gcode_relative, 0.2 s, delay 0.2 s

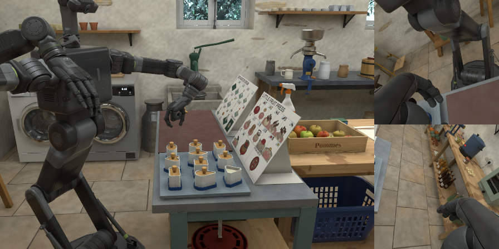R 371 -361 362, 0 0 -100, 100 0 0, 96, tips 15 -12 123, 21 106 124, 4 106 125, -13 107 122, -28 104 102. L 345 232 133, -1 2 -100, 67 74 1, 33, tips 15 -23 124, 24 -70 125, 7 -71 125, -10 -40 66, -21 -39 60. Base. Camera 1002 -974 587, -42 85 -32, 90 44 0

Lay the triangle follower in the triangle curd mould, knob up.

T2 G91 G1 X-4.1 Y30.0 Z0.6 A0.0 B0.0 C14.9 S33.0
